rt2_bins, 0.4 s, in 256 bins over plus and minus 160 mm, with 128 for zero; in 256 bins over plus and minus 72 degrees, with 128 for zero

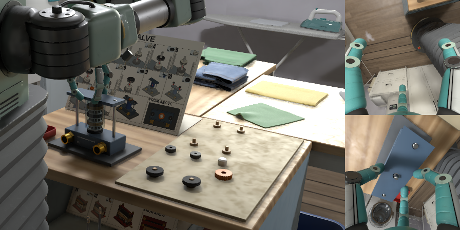R 504 -134 1016, -1 0 -100, -92 38 1, 55, tips 0 -47 146, 23 19 145, -23 19 144. L 360 276 1176, 0 0 -100, 0 -100 0, 142, tips 0 82 147, 71 -41 147, -71 -41 147. Base. Camera -762 -519 1429, 94 12 -33, 15 -99 7

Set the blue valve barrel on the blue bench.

0 128 128 136 128 128 128 184 128 128 128 130 128 128 125 126 128 128 128 128 128 128 128 0 128 128 128 128 128 128 128 128 128 128 128 128
